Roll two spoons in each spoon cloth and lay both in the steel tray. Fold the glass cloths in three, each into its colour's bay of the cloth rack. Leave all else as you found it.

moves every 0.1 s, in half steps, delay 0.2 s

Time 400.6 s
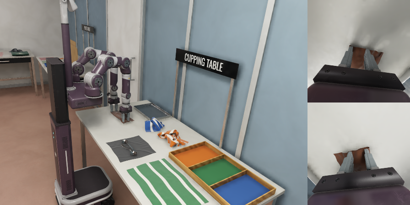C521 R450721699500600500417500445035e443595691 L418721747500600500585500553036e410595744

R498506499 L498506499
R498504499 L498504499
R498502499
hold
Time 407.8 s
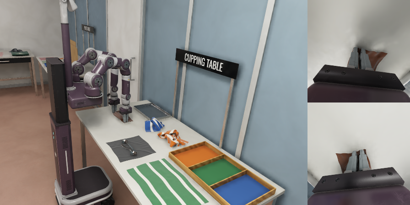C521 R449723699500600500417500445010e443596691 L418723746500600500585500553010e412596744

R498500499500500500497
hold
L497506498
hold
L498506496500500500490
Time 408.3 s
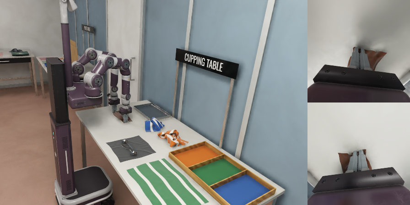C521 R449723699500600500417500445005e443596691 L418723746500600500585500553006e412596744

hold
hold
hold
hold
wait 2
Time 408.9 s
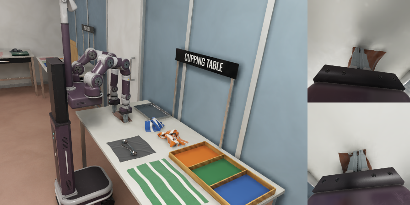C521 R449723699500600500417500445005e443596691 L419723746501600500585500553003e412596743

hold
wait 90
R500498500 L498502499
R500494500 L498496499
R500488500500502500495 L503490500
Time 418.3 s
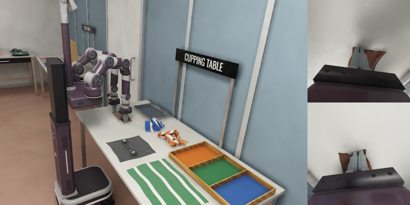C521 R449723699500600500417500445005e443596691 L419723746500600500585500553003e412596743

R500482500 L504484501
R497482500500502500500 L504482501
R497482500500502500500 L503482502500502500500
R499482502500502500500 L505482503
